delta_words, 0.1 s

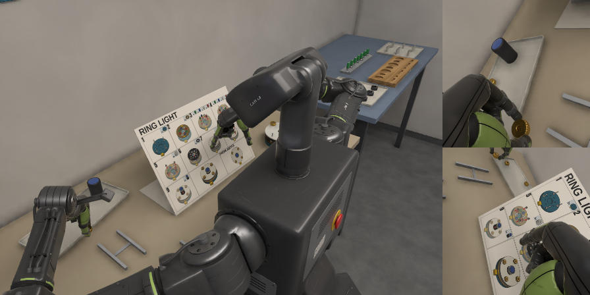R 17 575 886, -1 100 -2, -99 -1 -15, 72, tips 15 -12 123, 15 105 124, 7 44 75, -10 40 67, -21 39 59. L -384 689 652, -1 100 1, 28 1 -96, 11, tips 15 -28 124, 15 -62 126, 7 -44 65, -10 -41 58, -21 -41 52. Base. Camera 1614, -1 55 83, 100 2 0

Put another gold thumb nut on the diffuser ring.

R up 1 tipaway 0 open 1t501500500i500500501m500500500r500500500l500500500 L right 38 up 1 near 18 cw 5 close 11t500493498i501508498m500500500r500501500l500500500
